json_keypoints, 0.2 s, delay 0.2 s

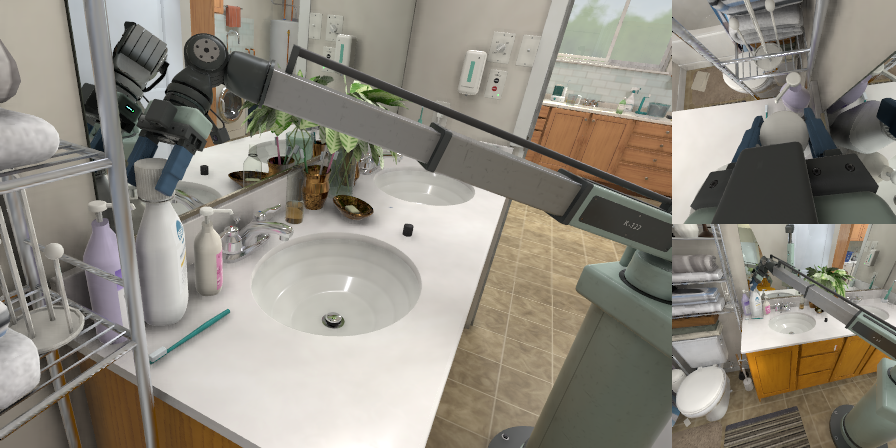R 1180 -113 244, 43 48 -76, 74 -67 -1, 56. Camera 1122 523 480, -33 -84 -43, -94 32 11
{"arm": {"points": [1128.8, -170.9, 336.1, 1152.1, -87.5, 244.8, 1208.0, -138.2, 244.0]}}

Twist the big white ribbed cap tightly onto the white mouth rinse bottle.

{"arm": {"points": [1122.6, -164.5, 342.2, 1162.8, -90.7, 250.5, 1203.5, -142.2, 250.3]}}
